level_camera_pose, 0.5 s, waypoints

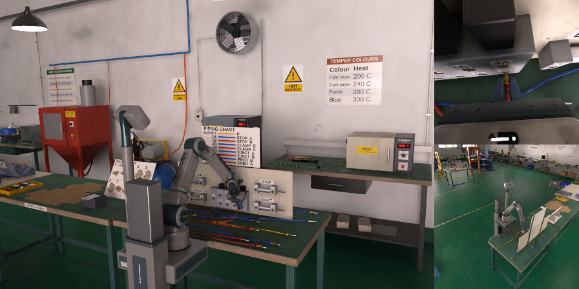R 121 745 2178, 25 87 42, 86 0 -51, 14. Base. Camera 1625, 0 16 99, 100 3 0
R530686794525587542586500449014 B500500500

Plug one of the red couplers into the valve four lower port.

R532686797526586543586500449007
